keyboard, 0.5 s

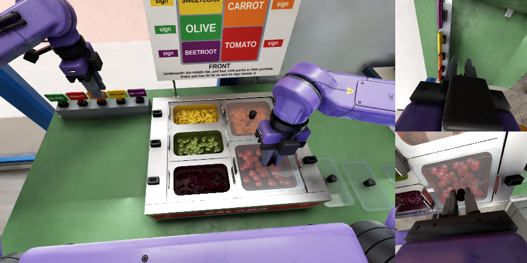R 185 438 188, 1 98 -21, 100 0 7, 21. L -291 390 388, 0 100 1, 7 1 -100, 21. Base. Head -4 58. Camera 1362, 0 85 53, 100 0 0

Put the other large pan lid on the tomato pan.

R> f13 x21
